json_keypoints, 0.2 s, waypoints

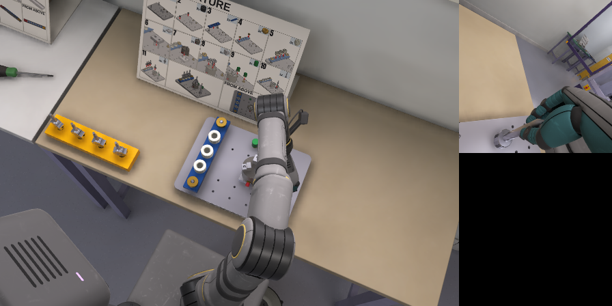R 371 -37 106, 0 0 -100, -71 -70 0, 3, tips 15 31 105, 17 50 105, 4 42 104. Base. Camera 9 -63 1126, 34 16 -93, 44 -90 1
{"arm": {"points": [370.6, -37.7, 225.6, 379.2, -29.3, 105.6, 362.9, -45.4, 105.5], "thumb": [15.0, 30.5, 104.6], "index": [16.9, 49.8, 104.9], "middle": [3.6, 42.4, 103.7]}, "base": [0.0, 0.0, 0.000]}

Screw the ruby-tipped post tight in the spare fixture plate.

{"arm": {"points": [370.8, -38.6, 226.3, 379.8, -29.6, 106.3, 362.0, -47.3, 106.3], "thumb": [15.2, 30.4, 104.3], "index": [15.9, 51.8, 104.9], "middle": [3.6, 44.4, 103.7]}, "base": [0.1, 0.1, 0.000]}
